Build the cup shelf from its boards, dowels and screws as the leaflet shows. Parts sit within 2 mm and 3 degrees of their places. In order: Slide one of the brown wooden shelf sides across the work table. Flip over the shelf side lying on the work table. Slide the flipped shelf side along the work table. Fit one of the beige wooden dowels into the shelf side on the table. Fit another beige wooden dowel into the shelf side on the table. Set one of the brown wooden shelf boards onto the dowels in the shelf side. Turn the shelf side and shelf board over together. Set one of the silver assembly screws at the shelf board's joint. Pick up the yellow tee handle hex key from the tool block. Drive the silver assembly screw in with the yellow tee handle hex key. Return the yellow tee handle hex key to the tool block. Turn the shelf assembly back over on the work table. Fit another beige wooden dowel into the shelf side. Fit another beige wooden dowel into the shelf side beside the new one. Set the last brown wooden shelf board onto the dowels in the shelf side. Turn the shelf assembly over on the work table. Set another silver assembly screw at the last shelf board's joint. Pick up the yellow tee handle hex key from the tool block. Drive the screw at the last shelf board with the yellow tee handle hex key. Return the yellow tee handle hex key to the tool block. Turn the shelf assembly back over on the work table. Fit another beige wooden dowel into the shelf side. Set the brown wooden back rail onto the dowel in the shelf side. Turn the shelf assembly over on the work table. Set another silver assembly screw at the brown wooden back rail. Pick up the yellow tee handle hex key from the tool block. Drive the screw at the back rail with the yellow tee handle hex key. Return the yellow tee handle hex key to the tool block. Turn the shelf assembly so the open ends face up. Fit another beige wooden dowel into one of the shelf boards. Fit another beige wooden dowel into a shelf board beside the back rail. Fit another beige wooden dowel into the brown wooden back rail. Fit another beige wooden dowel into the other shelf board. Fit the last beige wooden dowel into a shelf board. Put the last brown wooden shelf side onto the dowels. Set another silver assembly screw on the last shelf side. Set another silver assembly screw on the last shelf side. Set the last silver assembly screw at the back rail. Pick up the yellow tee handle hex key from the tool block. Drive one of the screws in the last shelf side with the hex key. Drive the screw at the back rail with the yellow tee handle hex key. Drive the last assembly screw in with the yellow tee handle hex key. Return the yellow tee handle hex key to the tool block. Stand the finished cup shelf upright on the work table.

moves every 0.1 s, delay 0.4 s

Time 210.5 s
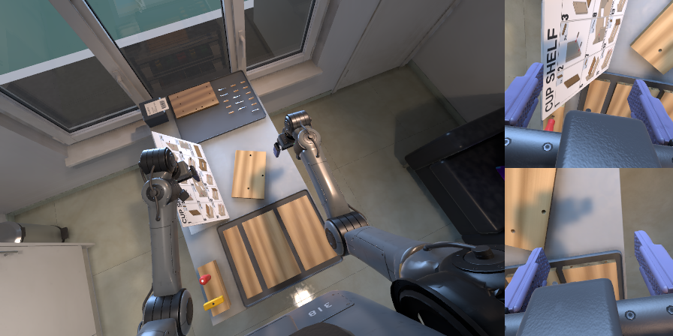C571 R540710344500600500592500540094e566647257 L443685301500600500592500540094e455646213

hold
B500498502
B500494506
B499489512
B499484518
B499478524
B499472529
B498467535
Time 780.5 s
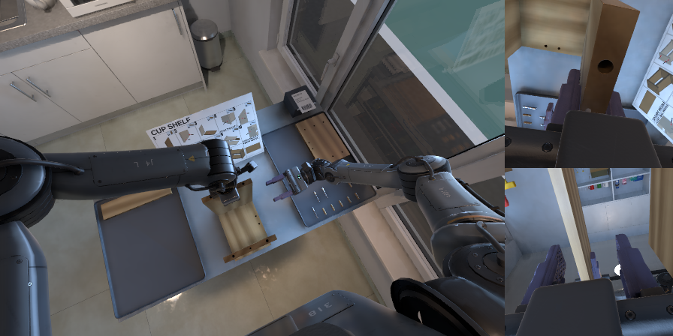C572 R518701295408500460540500408057e604624285 L483675287500600500461500592020e430559264

L500506499
L500506499
L500507499
L500508499
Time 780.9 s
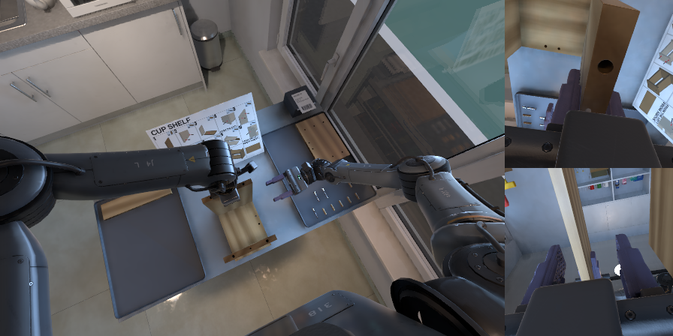C572 R518701295408500460540500408057e604624285 L483675287500600500461500592020e430559264

L500509499
hold
L500498499500500500500
hold
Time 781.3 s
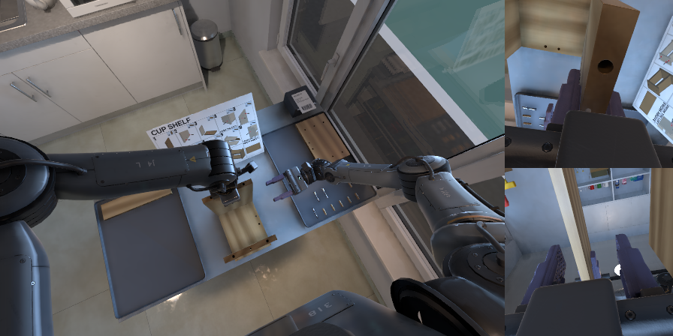C572 R518701295408500460540500408057e604624285 L483676287500600500461500592020e430560264

hold
hold
hold
hold
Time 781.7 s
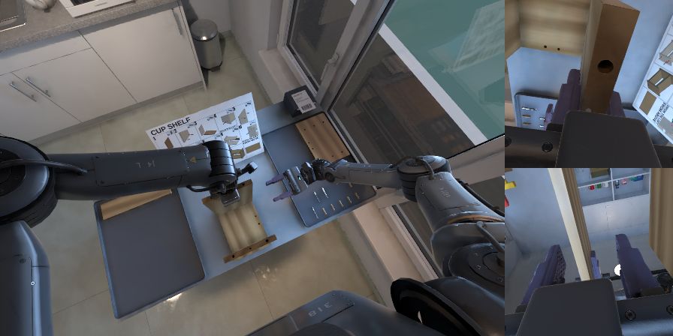C572 R518701295408500460540500408057e604624285 L483676286499600500461500592020e430560264

R496502500500500500485 L500498500500501499500
R492505501
R485508502
R479509502
R473510501
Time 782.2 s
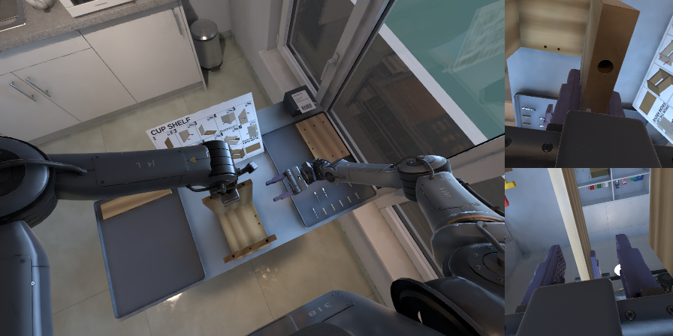C572 R518701295408500460540500408057e604624285 L483676287499600500461500592020e430560265

R472509500
R473506496501500501500
R476503493
R478501491
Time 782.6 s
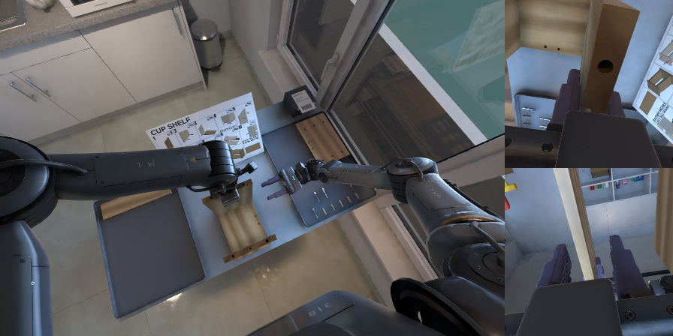C572 R512704296408500460540500408042e598627285 L483676287499600500461500592020e430560264

R478500490
R476499489
R476499489
R478500491
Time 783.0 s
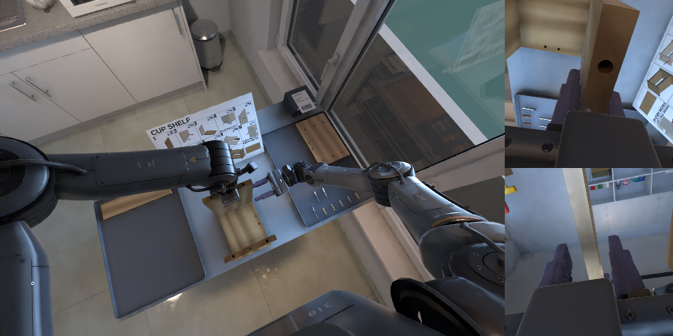C572 R500707294408499460540501408042e589631284 L483676287500600500461500592020e430560264

R480500493
R486500495
R491500497
hold
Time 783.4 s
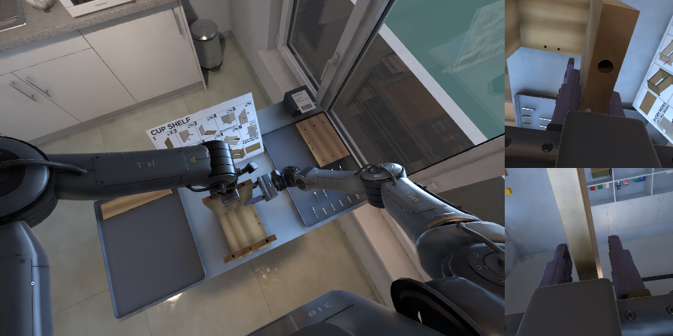C572 R490706290408499460540501408042e585633283 L483676287500600500461500592020e430560265

R499500500
hold
hold
R499500501499501500460
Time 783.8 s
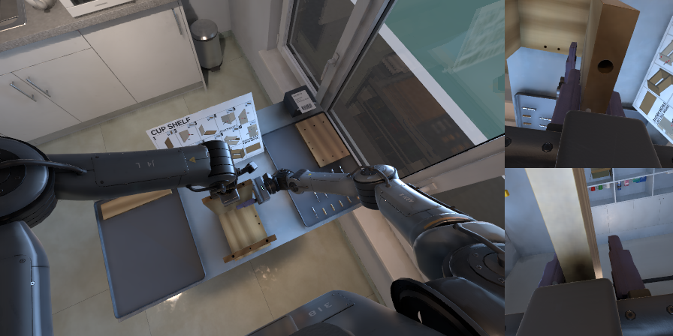C572 R484706287408499460540501408042e581634283 L483676287500600500461500592020e430560264

R499500501499501500460
R500501500500500500460
hold
R499500501500500500467
hold
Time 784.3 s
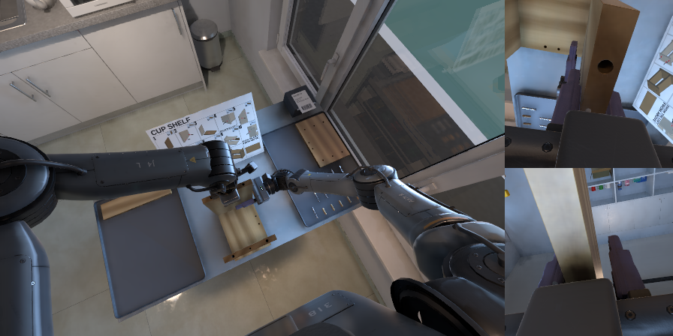C572 R483706287408499460540500408042e581634283 L483676287499600500461500592020e430560265

hold
hold
hold
hold
